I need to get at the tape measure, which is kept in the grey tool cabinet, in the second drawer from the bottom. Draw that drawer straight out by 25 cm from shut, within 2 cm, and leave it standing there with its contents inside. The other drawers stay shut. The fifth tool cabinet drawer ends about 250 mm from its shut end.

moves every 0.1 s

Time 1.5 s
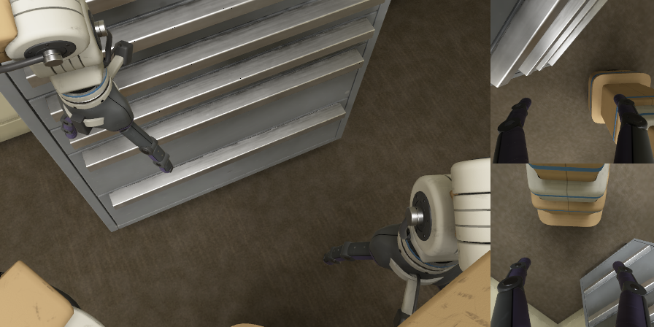C564 R542657285500600500407500536126t500426646i500574647e592575270 L454659331500600500593500464126t500575646i500426647e416567298

R501499499 L500498499t500499500i500501500
L502504498501497498500t500488500i500512500
L504512498504494495500
L505519498506491492500t500489500i500511500
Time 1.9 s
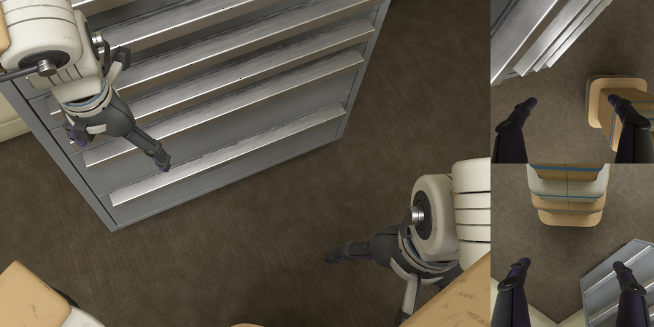C564 R543657285500600500407500536126t500426646i500574647e592575270 L455662331505600504595496470110t500564646i500437647e414569297

L506524497507488489500t500493500i500511500
L507525496507487488500t500494500i500511500
L508525497508486488500t500495500i500511500
L508523498508487489500t500494500i500511500
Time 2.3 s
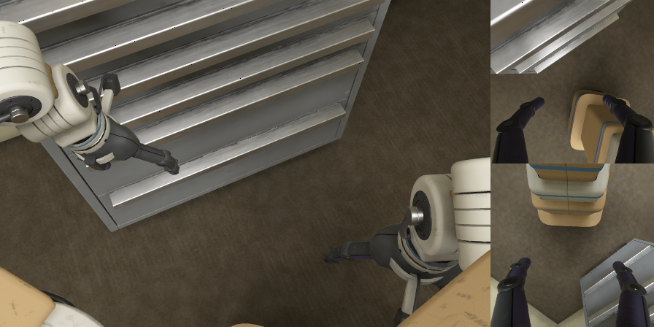C564 R543657285500600500407500536126t500426646i500574647e592575270 L458674330520597516598482488091t500556646i500449647e403584292

L507523497507487488500t500493500i500511500
L507522497508487488500t500493500i500511500
L507522498508486488500t500492500i500511500e486572466
L507520498508487488500t500492500i500505500e495568461
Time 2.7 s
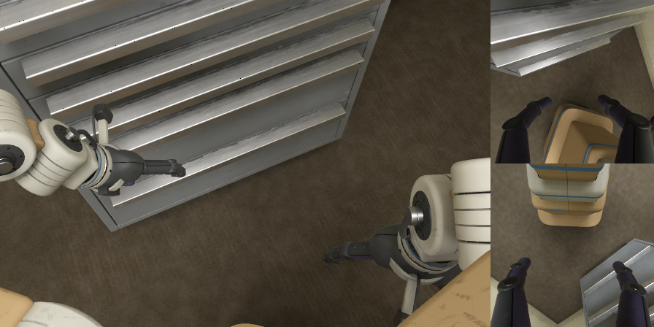C564 R542657285500600500407500536126t500426646i500574647e592575270 L461684330533589531593464504070t500548646i500461647e395611281

L506519498508487489500t500492500i500505500e501560457
L506518499508486489500t500492500i500504500e506553455
L506519499507486489500t500492500e511549452
L505517500507487489500t500497499i500507499
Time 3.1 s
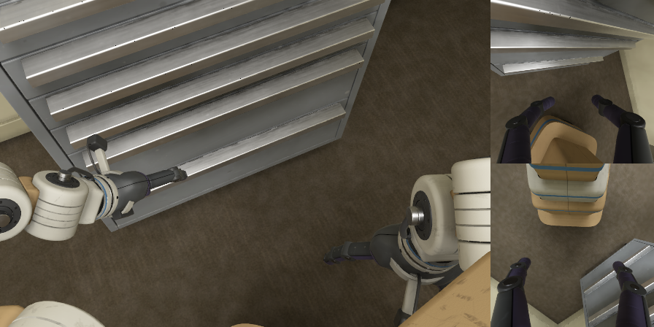C564 R543657285500600500407500536126t500426646i500574647e592575270 L464692331539579547584448518056t500538646i500465647e397634262

L505516501508487489500t500488497i500521495
L505516502508486488500t500495499i500507499
L505514502508486488500t500498501i500496501
L505513503508486489500
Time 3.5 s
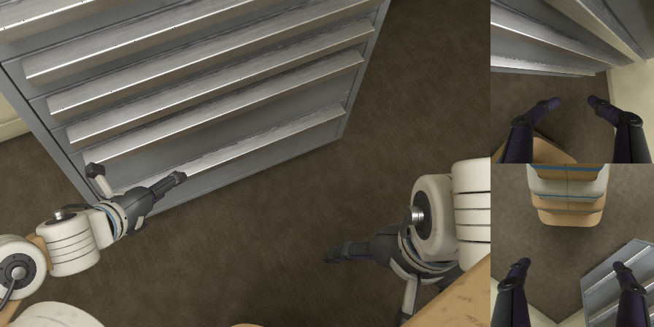C564 R543657285500600500407500536126t500426646i500574647e592575270 L466699332540566563568432527044t500533646i500472646e408650241

L504513504509486489500
L504511505509487489500t500501500i500496500
L505511506509486488500e522510483
L504509508508486488500e505502496
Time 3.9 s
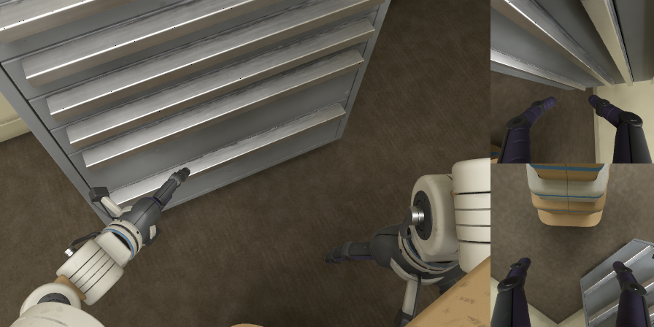C564 R543657285500600500407500536126t500426646i500574647e592575270 L468705335536552577550419531051t500534646i500467647e422658229

L502509507508486488500e504503501
L502507508509486488500e513509500
L503506509508487489500e523514499
L503506510508487489500e525515502
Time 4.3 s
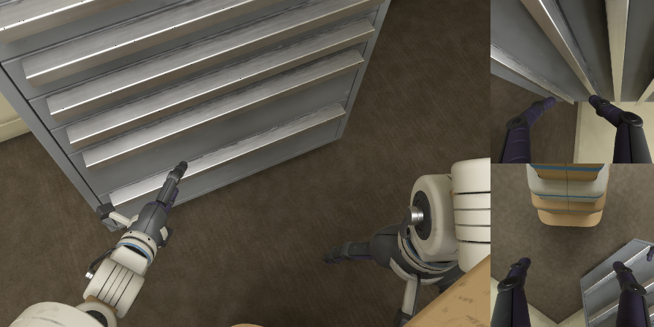C564 R543657285500600500407500536126t500426646i500574647e592575270 L468708340528537589528409530052t500534646i500466647e427661229

L502505511508486489500e521514507
L501504512507486489500e519513510
L501503512507488490500e522512509
L501501509506490491500e523510507
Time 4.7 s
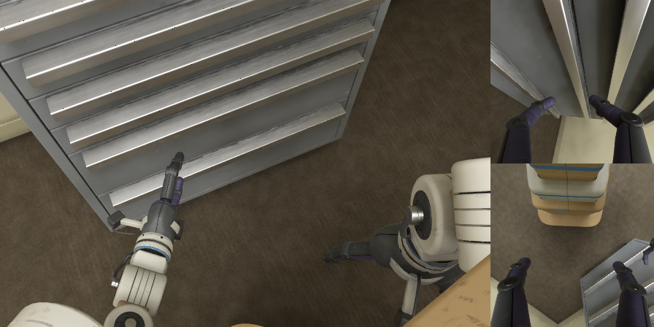C564 R543657285500600500407500536126t500426646i500574647e592575270 L468711345515524596508403523052t500534646i500466647e436667232

L500500506504492494500
L500500504502495497500
hold
hold
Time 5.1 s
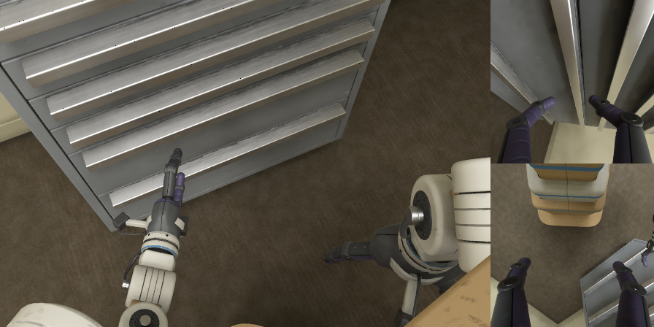C564 R543657285500600500407500536126t500426646i500574647e592575270 L468711347510521597503402521052t500534646i500466647e441669233

hold
hold
L501498499
L501496498
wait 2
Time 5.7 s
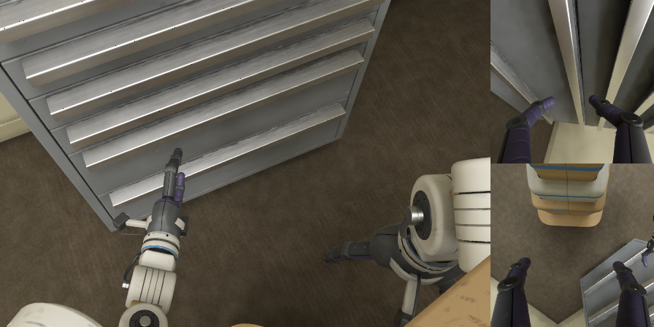C564 R543657285500600500407500536126t500426646i500574647e592575270 L468710346510521597503402521052t500534646i500466647e441669232

L500499501
L498501512
L496503524501500499500
R500499499 L495503532
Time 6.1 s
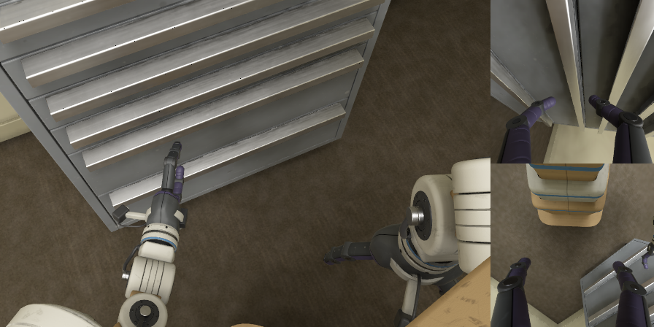C564 R543657285500600500407500536126t500426646i500574647e592575270 L467711352511520597502402520052t500534646i500466647e442670238

L495503532
L496500527
L497497522
L498496514
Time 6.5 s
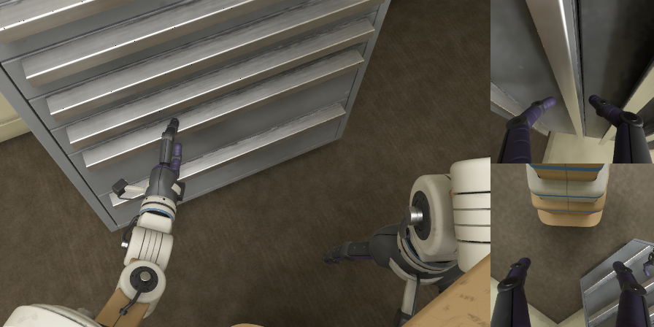C564 R542657285500600500407500536126t500426646i500574647e592575270 L466712363511520597502402520052t500534646i500466647e442672248

L498496508
hold
hold
hold
L501498499t500488500i500512500
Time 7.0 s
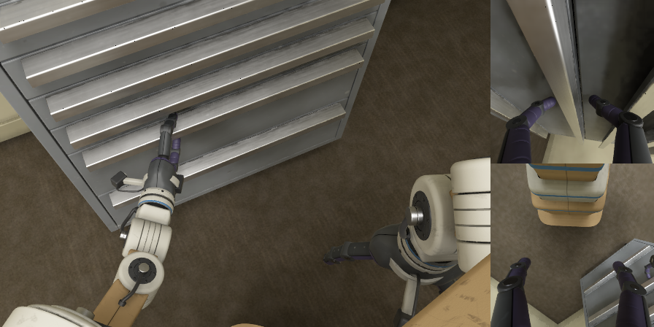C564 R542657285500600500407500536126t500426646i500574647e592575270 L465712366511520597502402520052t500534646i500466647e442672250

hold
Lt500488500i500512500
Lt500487500i500512500
Lt500498499i500504499
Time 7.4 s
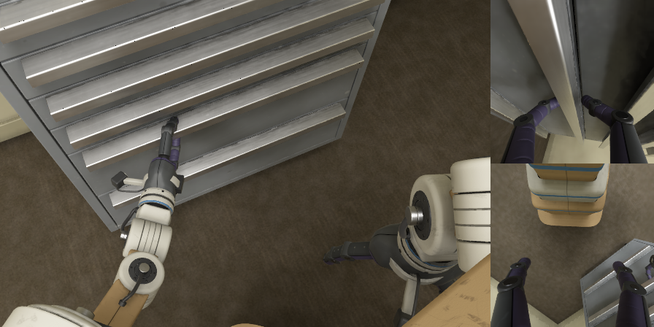C564 R542657285500600500407500536126t500426646i500574647e592575270 L465712366511520597502402520027t500520646i500477647e442672250

Lt500492496i500515494
Lt500486492i500527487
Lt500479489i500536480
hold
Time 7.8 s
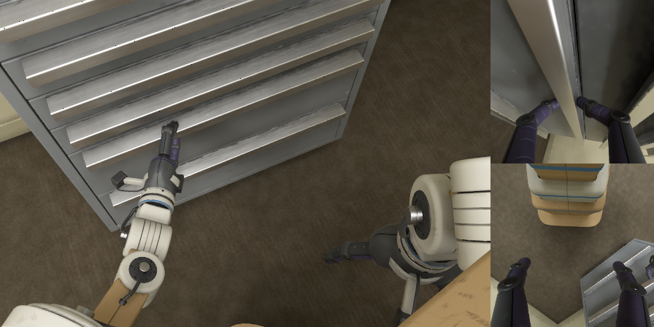C564 R542657285500600500407500536126t500426646i500574647e592575270 L465712367511520597502402520014t500512642i500482646e442672250

Lt500482492i500536481
L501497496
L502498494
L504498490
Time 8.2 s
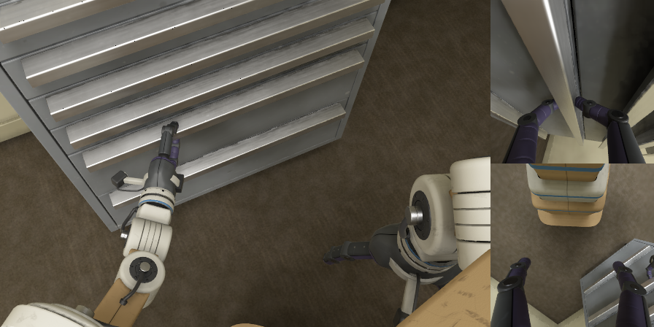C564 R542657285500600500407500536126t500426646i500574647e592575270 L465712367510519598502402519012t500511642i500482646e442672250

L506498485
L510498478
L513498470
L517498462e499497475
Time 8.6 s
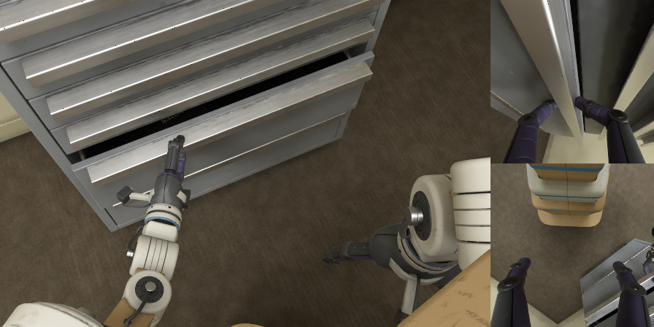C564 R542657285500600500407500536126t500426646i500574647e592575270 L469712358511519598502402519011t500510642i500483646e443671244

L519498457i500536479
L521499453
L522499450
L523499449
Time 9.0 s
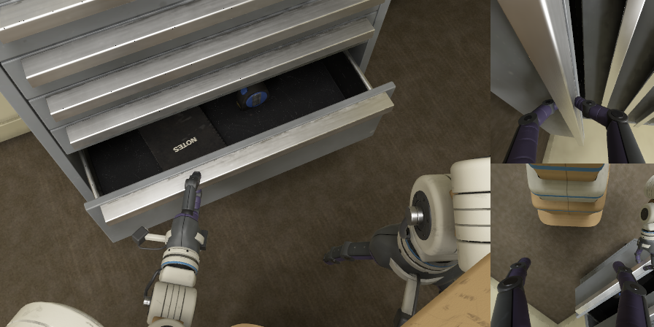C564 R542657285500600500407500536126t500426646i500574647e592575270 L478712338511519598502402519010t500510642i500484646e445669231

L523499450
L521499452e505490474
L520499456e500492482
L517499463e499494488
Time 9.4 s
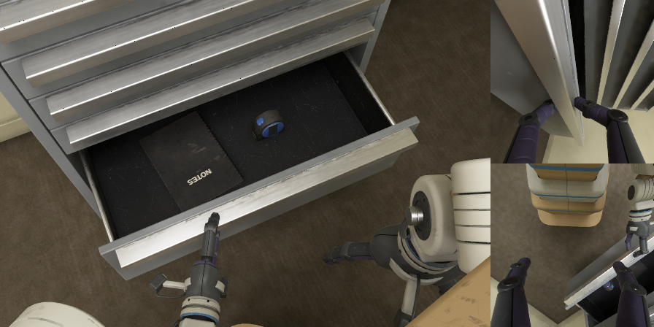C564 R542657285500600500407500536126t500426646i500574647e592575270 L486711320511519598502402519008t500509641i500485645e447665220

L514499469t500486494i500533480e500495491
L511499476e501496493
L507499483e501497494
L505499489e501498496
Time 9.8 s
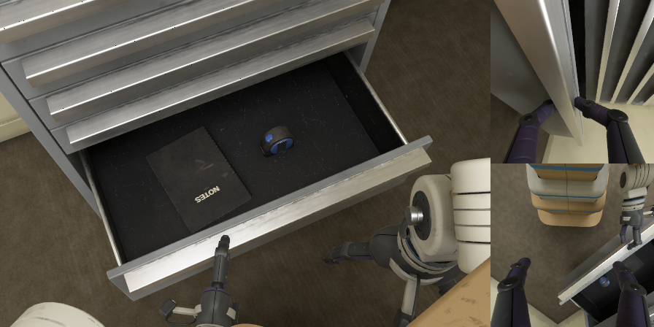C564 R542657285500600500407500536126t500426646i500574647e592575270 L490711311511519598502402519008t500509642i500485645e447663217

L503499494
L502499496
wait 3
Lt500493497i500518492
L501500498t500499500i500501500
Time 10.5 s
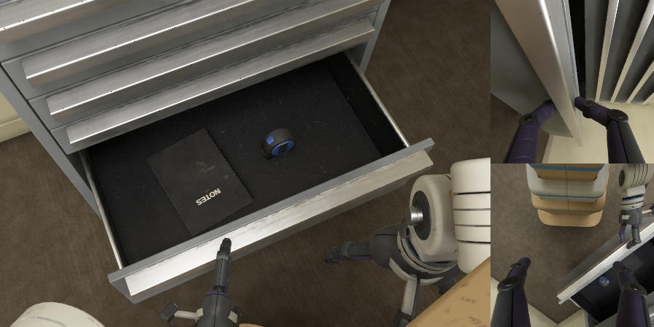C564 R542657285500600500407500536126t500426646i500574647e592575270 L490712310511519598502402518009t500510642i500485645e448663216

Lt500502500i500498500
Lt500504500i500497500
Lt500512502i500490500
Lt500524503i500481500
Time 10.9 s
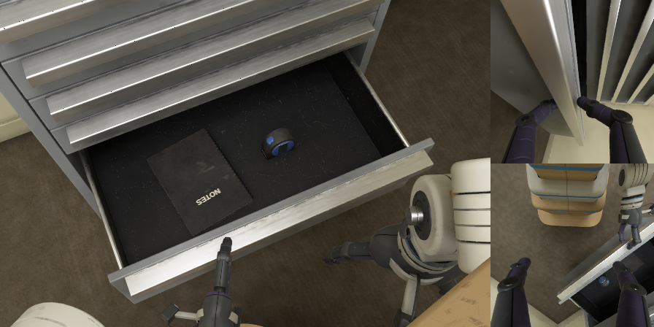C564 R543657285500600500407500536126t500426646i500574647e592575270 L491712310511520597502402520024t500518643i500478646e448663216

Lt500523503i500479499
Lt500514502i500488500
Lt500504501i500497500
hold
hold
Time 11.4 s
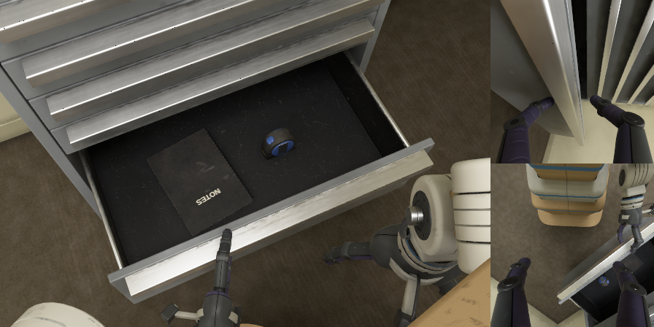C564 R542657285500600500407500536126t500426646i500574647e592575270 L491712310511520597502402520056t500536646i500464646e448663216

L495499489500502500500
L489499477500504500500
L484498465500506500500
L481498457500507500500
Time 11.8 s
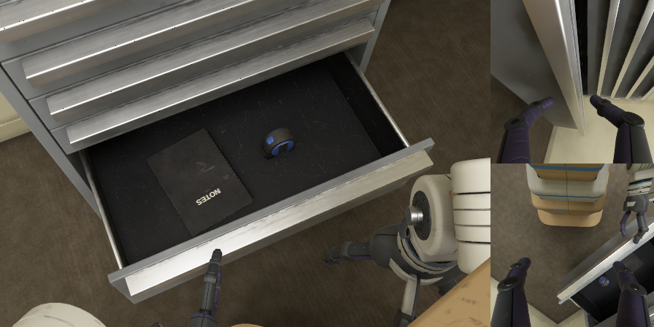C564 R542657285500600500407500536126t500426646i500574647e592575270 L485712298517521596503402521055t500536646i500464646e441659212

L480499455501508500500
L482499460501508500500
L487499470501506500500
L492499482501503500500
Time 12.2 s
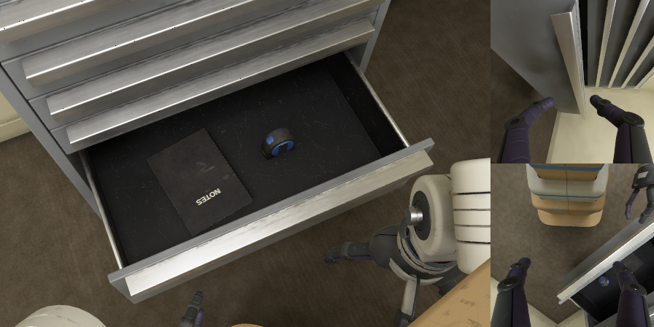C564 R542657285500600500407500536126t500426646i500574647e592575270 L479712283527520594505402520055t500536646i500464646e431650207

L496499491
hold
hold
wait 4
L501499500
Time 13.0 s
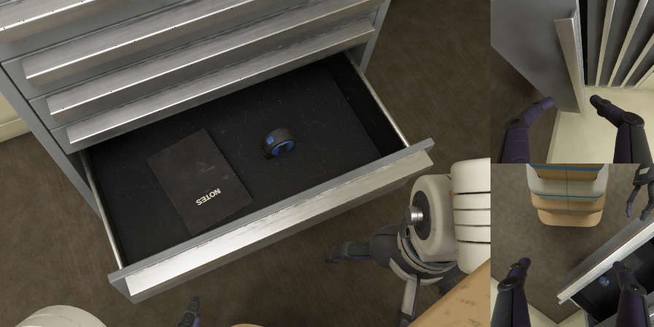C564 R542657285500600500407500536126t500426646i500574647e592575270 L478712282527520594505402519055t500536646i500464646e431649206

hold
hold
L500499499
hold
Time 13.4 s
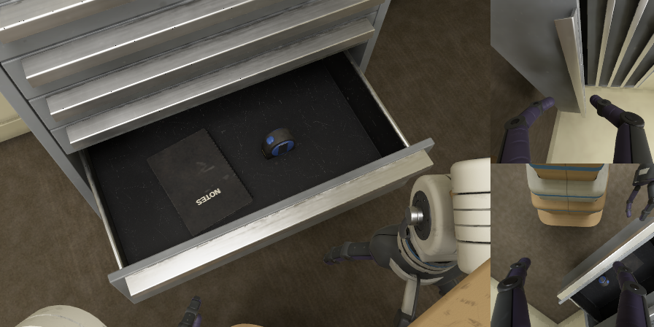C564 R542657285500600500407500536126t500426646i500574647e592575270 L478712282527520594505402519055t500536646i500464646e431649206

hold
hold
hold
hold
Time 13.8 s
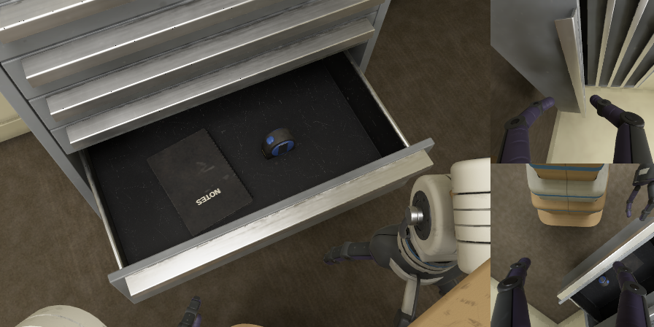C564 R542657285500600500407500536126t500426646i500574647e592575270 L478712282527520594505402519055t500536646i500464646e431649206

done
